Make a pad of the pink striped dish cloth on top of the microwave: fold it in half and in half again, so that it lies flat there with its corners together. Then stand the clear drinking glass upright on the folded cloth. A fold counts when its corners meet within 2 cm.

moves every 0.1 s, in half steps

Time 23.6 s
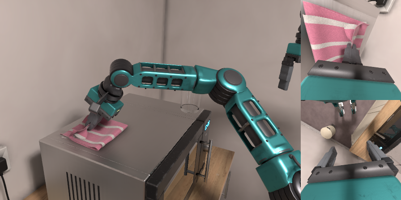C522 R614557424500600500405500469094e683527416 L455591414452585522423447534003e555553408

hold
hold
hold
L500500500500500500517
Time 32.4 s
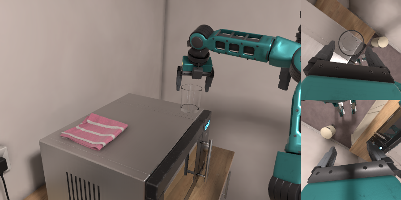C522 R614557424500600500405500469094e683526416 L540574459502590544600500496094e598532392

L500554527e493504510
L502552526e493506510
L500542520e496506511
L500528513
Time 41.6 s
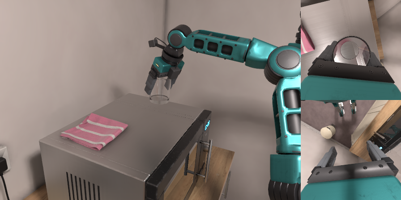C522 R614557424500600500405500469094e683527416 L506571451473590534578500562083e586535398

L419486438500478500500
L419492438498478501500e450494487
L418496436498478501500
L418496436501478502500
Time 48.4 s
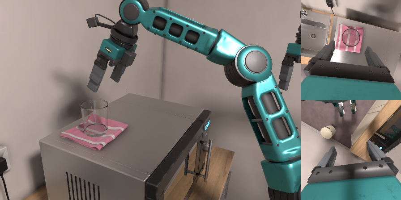C522 R614557424500600500405500469094e683527416 L469554407460590518543500590094e557533386

hold
hold
hold
hold
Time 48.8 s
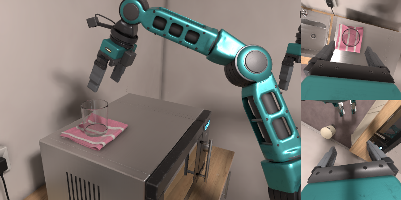C522 R614557424500600500405500469094e683527416 L469554407460590518543500590094e557533386

hold
hold
hold
hold
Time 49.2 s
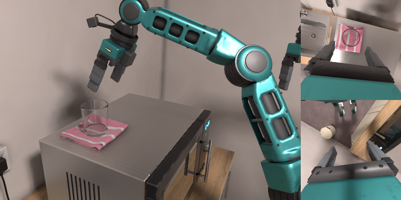C522 R614557424500600500405500469094e683527416 L469554407460590518543500590094e557533386

done
